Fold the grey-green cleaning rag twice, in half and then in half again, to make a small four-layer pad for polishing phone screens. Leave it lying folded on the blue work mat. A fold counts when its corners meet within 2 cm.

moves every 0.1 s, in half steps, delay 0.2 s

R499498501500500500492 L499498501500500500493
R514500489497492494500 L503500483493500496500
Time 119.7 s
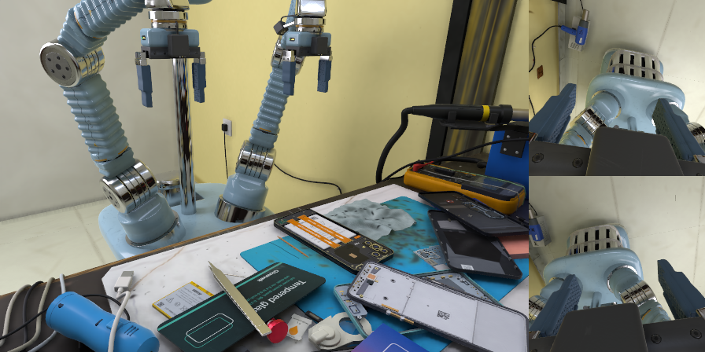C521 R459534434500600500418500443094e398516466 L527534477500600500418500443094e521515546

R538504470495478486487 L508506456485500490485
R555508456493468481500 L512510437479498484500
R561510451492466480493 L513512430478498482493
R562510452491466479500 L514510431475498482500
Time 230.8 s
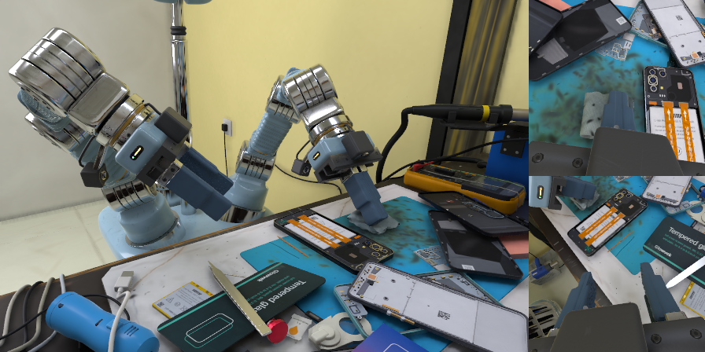C521 R490551360575566504505500400056e410539424 L543561371538568437415500448000e517539486

L495454527
L498476516
hold
L500498503
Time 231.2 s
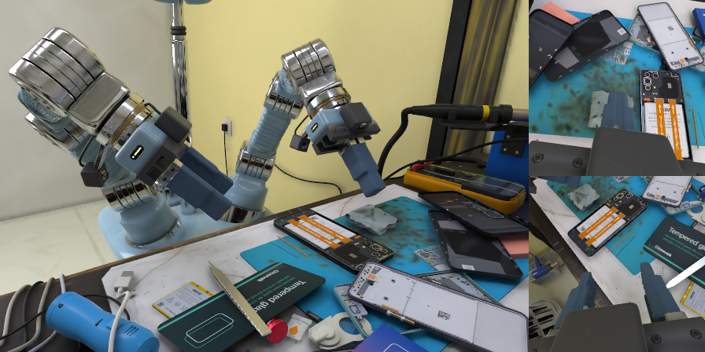C521 R490551360575566504505500400056e410539424 L542553374538568437415500448000e516536488

hold
hold
L507504499501498499520
L511510495501496499539
L512514492501496499500
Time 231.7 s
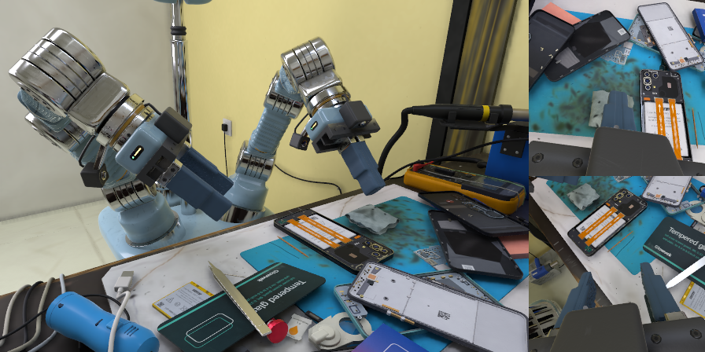C521 R490551360575566504505500400056e410539424 L542553374538568437415500448000e516536488

L512512492500496497540
L513516490500494497500
L513518490501494499513
L512522492
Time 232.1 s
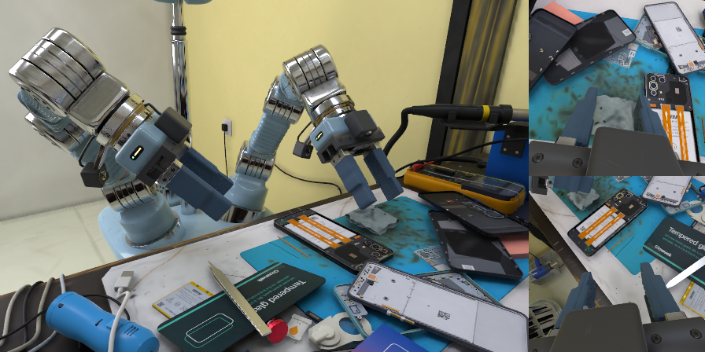C521 R490551360575566504505500400056e410539424 L545557372542568440417502444058e515540484

L509524495
L506524497
L501520501
L500510503
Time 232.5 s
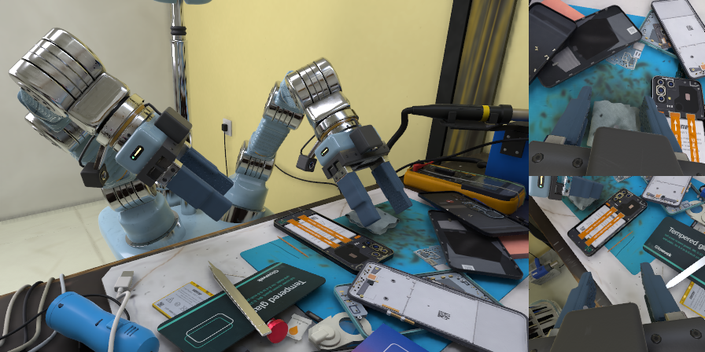C521 R490551360575566504505500400056e410539424 L546562370543568441418503443059e516542482

hold
hold
L500502503500500500496
hold
hold
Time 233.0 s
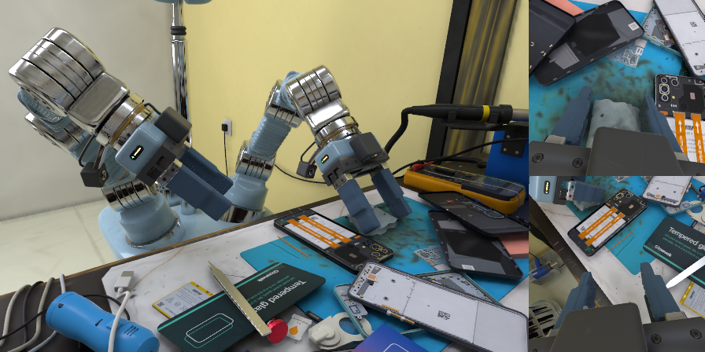C521 R490551360575566504505500400056e410539424 L546564370543568441418502443059e516541483

hold
L500500503501500499497
hold
hold
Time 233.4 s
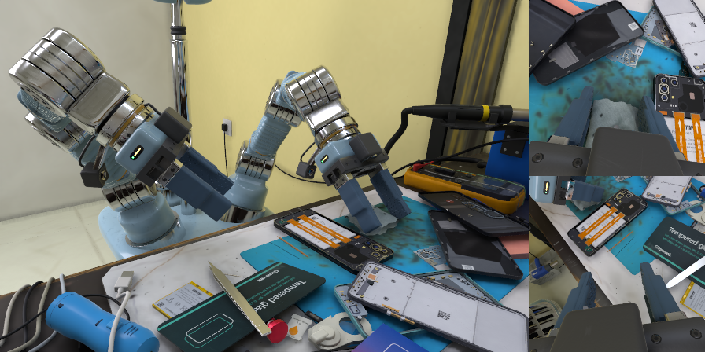C521 R490551360575566504505500400056e410539424 L546564370543568440418502443052e516541484

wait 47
L501502501503500500496
hold
hold
hold
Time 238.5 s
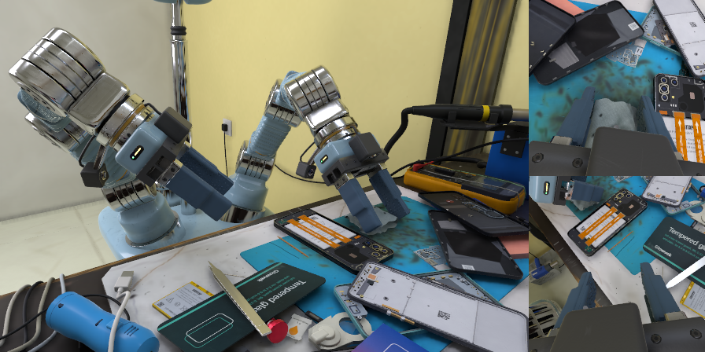C521 R490551360575566504505500400056e410539424 L546564370543568441418502443048e516541483

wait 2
L500486503500500500500
L500470506499500499500
L494458514
L488456525499500501500
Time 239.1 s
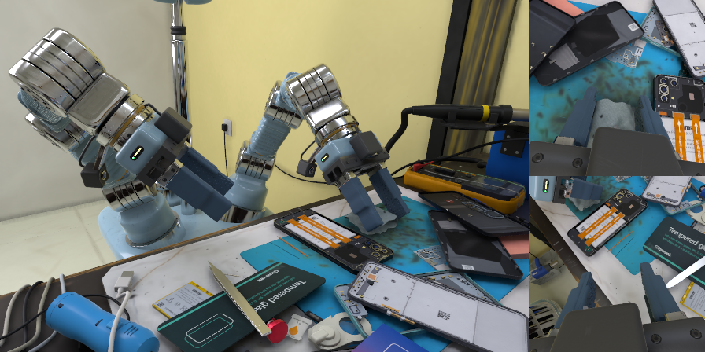C521 R490551360575566504505500400056e410539424 L546562370543568441418502443048e516541483

L484456535498500504500
L482460536
L488474525
L496488510
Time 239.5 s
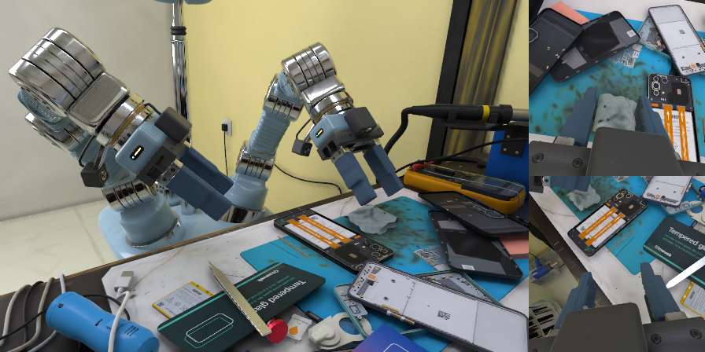C521 R490551360575566504505500400056e410539424 L543553376542568440418501443048e515536488

L500498503
hold
L501498504499500501500
hold
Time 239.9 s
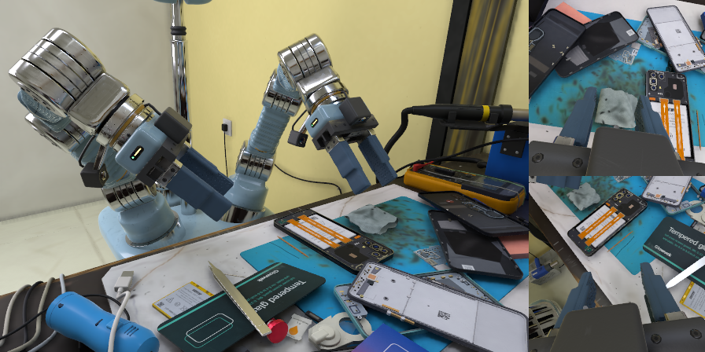C521 R490551360575566504505500400056e410539424 L543552377542568440418501443048e515535489

hold
hold
hold
L506510486501500499508
L511526471503500497513
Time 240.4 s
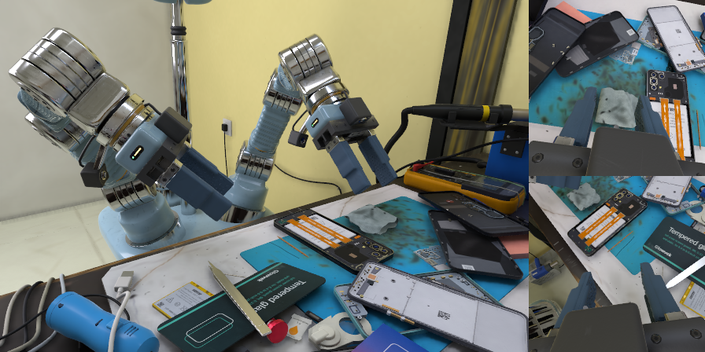C521 R490551360575566504505500400056e410539424 L543552377542568440418500443048e515535490

L512536466503500497500
L512532475500500497500
L509526486
L504524493
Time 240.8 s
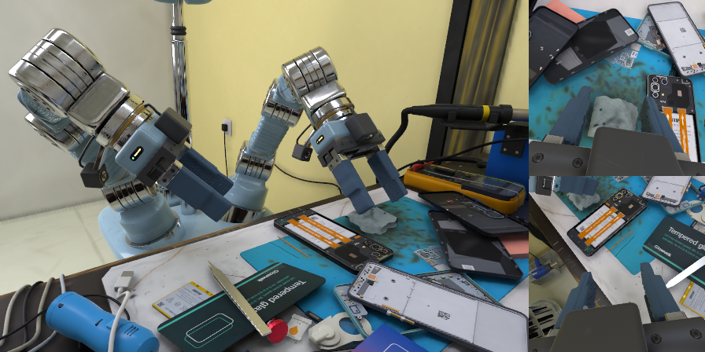C521 R490551360575566504505500400056e410539424 L545558371542569441418502443061e514540483

L501520499
L501516501500500500496
L503508503
L504502504500500500493
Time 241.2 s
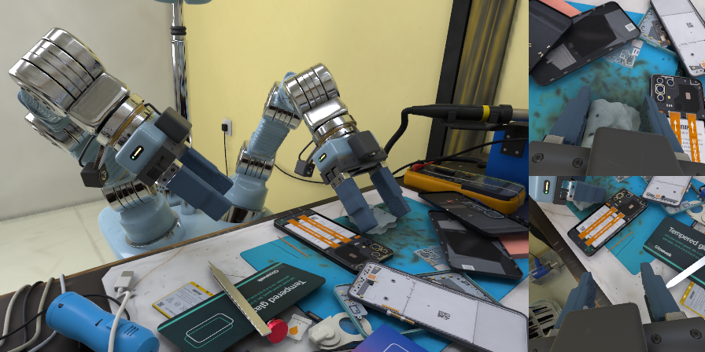C521 R490551360575566504505500400056e410539424 L546563370543568441418502443061e515541482

L506500506
L506500506500500500496
L506500506
L506500506501500499497
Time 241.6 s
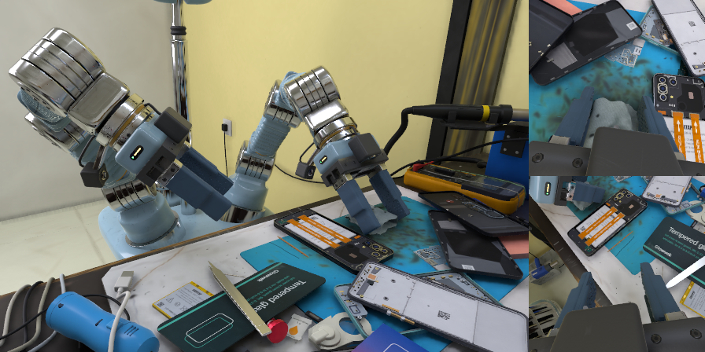C521 R490551360575566504505500400056e410539424 L546564370543568440418502443050e516541483

L506500506
hold
L504500504
hold
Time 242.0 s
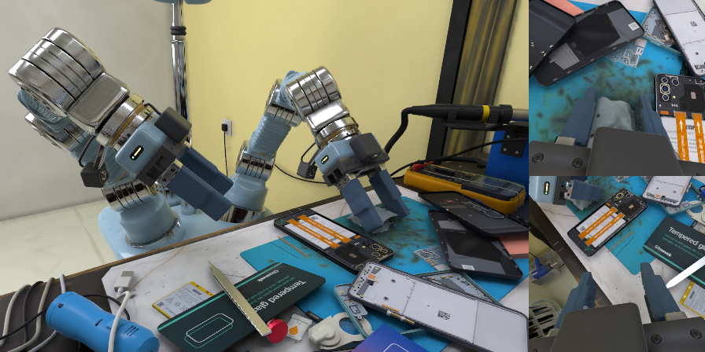C521 R490551360575566504505500400056e410539424 L547564370543568440417503444048e516540484

hold
hold
L501484504
L500466506500500500500
L494452517499500501500
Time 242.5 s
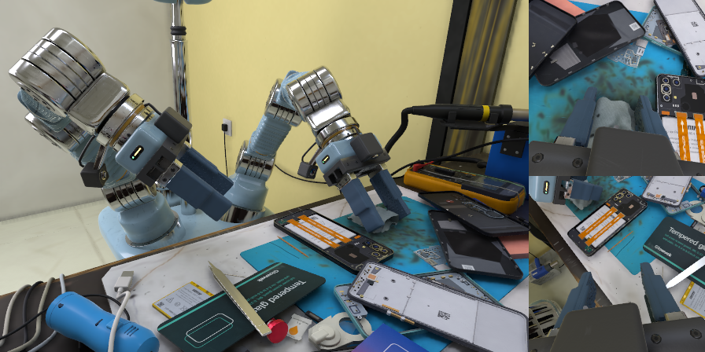C521 R490551360575566504505500400056e410539424 L547563371543568441418503443047e516541484

L487452529
L482452542497500503500
L481460543498500504500
L488472531
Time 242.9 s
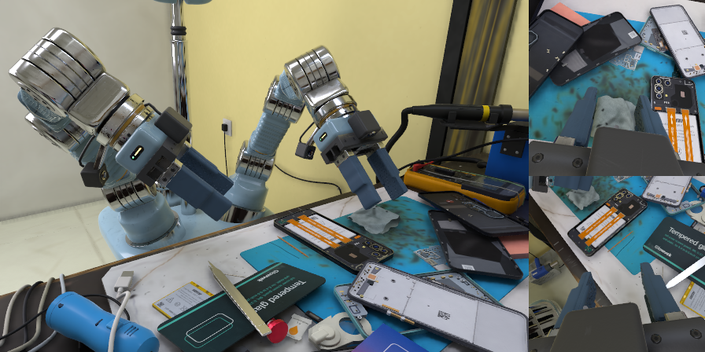C521 R490551360575566504505500400056e410539424 L545555374542568440418502443047e515538485

hold
L501498504
hold
hold
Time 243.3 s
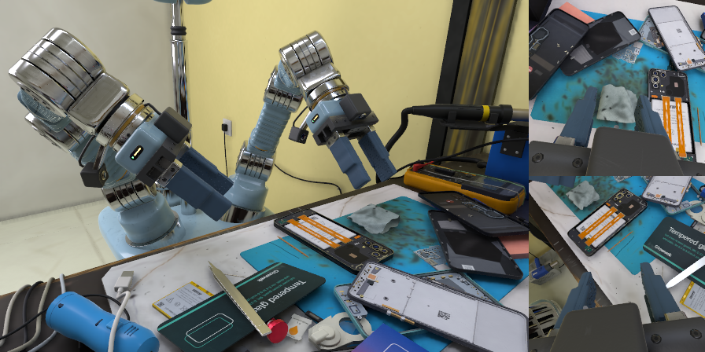C521 R490551360575566504505500400056e410539424 L543551379541568440417500443047e516533491

L493482545513502507512
L486468587524506516500
L484458611529508519500
L486464602529508519500
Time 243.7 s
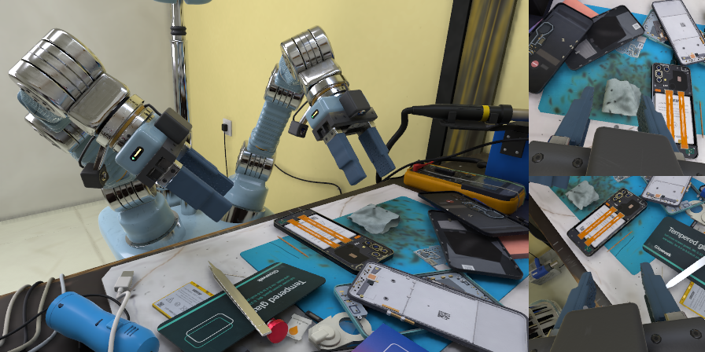C521 R490551360575566504505500400056e410539424 L542548387537575445417500445059e517530496

L488476566521504513500
L495490530
L498498507
hold
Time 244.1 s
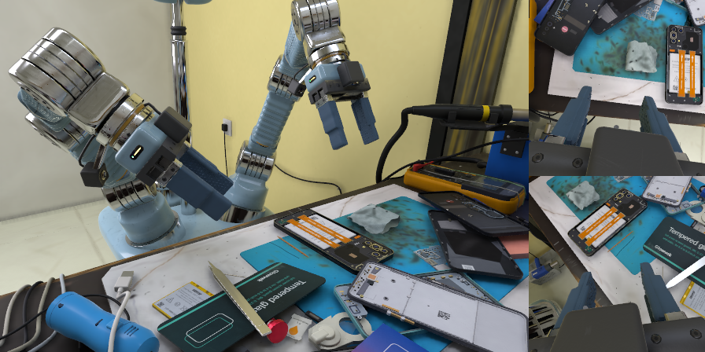C521 R490551360575566504505500400056e410539424 L540543401528584454415500448059e518527500

hold
hold
hold
hold
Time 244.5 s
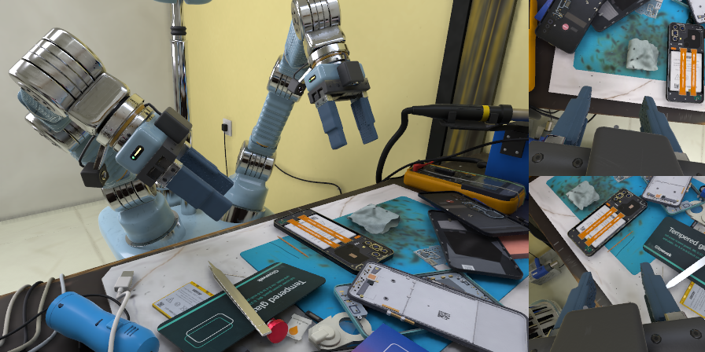C521 R490551360575566504505500400056e410539424 L540543401528585455415500448059e518528500

hold
hold
hold
hold
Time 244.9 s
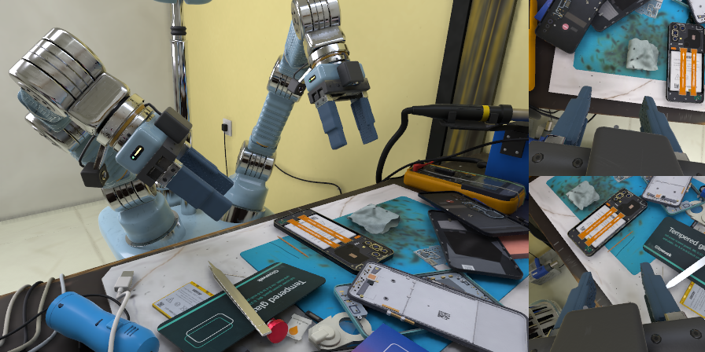C521 R490551360575566504505500400056e410539424 L540543401528585455415500448059e518528500

done
